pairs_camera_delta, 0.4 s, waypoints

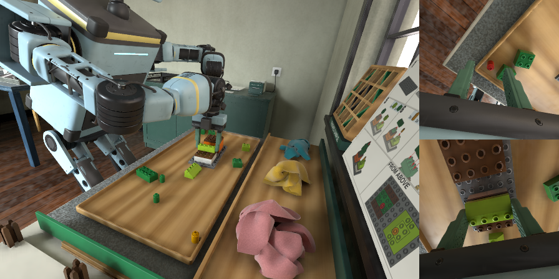R -8 23 750, -7 92 39, 95 18 -26, 63. L 3 -128 1019, -7 92 39, 8 40 -91, 44. Base. Camera 373, 7 -92 -39

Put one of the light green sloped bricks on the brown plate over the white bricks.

R: position x=-1 y=+8 z=+3 grip=-10 | L: position x=+0 y=+0 z=+0
